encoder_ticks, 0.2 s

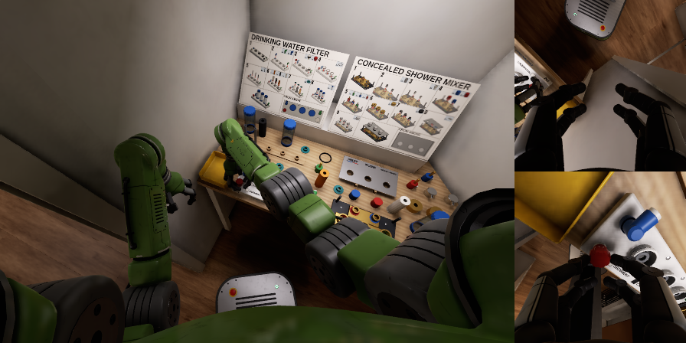R joints -25 25 37 19 143 118 -120, 502 13 67, -25 -7 -97, 26 -97 0, 27, tips 19 -21 147, 18 22 147, -18 12 144, -18 -12 144. L joints 2 -41 78 81 105 165 34, 388 207 216, 0 0 -100, -36 93 0, 42, tips 18 29 147, 18 -29 147, -18 -29 147, -18 30 147. Torso joints 827. Base. Camera 102 -7 838, 51 -6 -86, -12 -99 0
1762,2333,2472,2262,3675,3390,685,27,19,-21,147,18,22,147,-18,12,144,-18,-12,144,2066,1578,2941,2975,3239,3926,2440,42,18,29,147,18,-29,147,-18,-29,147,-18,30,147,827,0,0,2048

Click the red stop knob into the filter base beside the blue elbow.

1762,2328,2483,2262,3670,3398,680,12,18,-16,145,18,15,145,-18,16,145,-18,-15,145,2066,1576,2940,2977,3239,3926,2440,42,18,29,147,18,-29,147,-18,-30,147,-18,30,147,827,0,0,2048
